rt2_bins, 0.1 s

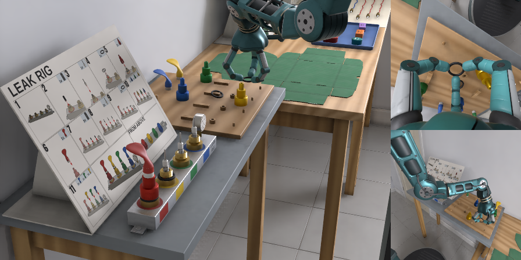R 298 -338 39, 0 0 -100, 27 96 0, 29, tips 0 -22 136, 20 12 137, -20 12 137. Base. Camera 262 1167 605, 11 -90 -43, -99 -12 0

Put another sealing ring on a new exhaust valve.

0 129 132 136 128 128 130 231 128 128 128 128 128 128 128 128 128 128 128 128
